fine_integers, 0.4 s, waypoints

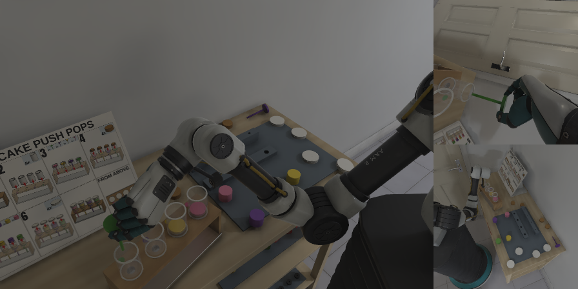R 618 -90 283, 83 0 -55, 0 100 1, 23, tips 15 20 124, 15 72 125, 7 45 63, -10 42 56, -22 41 51. Base. Camera 446 299 803, -3 -76 -65, -100 3 1
61755,-8972,28253,66,21553,78,2347,1484,2022,12420,1483,7217,12545,671,4521,6257,-1034,4218,5616,-2155,4147,5109,0,0,0

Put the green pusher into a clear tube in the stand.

61789,-9035,23130,79,21548,113,810,1528,3161,12235,1609,6116,12350,674,4438,6314,-1057,4245,5578,-2083,4055,5189,7,-1,3
